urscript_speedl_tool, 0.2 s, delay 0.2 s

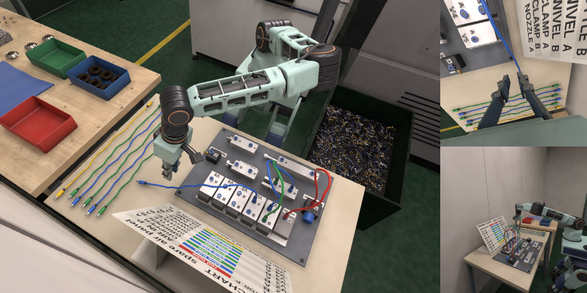R -125 670 374, -16 99 -2, -44 -9 -90, 22. Base. Camera 1651, 3 82 57, 100 -4 0

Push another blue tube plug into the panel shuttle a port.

speedl(in_tool([-0.127, 0.040, 0.115, 0.07, -0.57, -0.28]), a=5)
rq_move(214)
set_base([0.000, 0.000, 0.00])
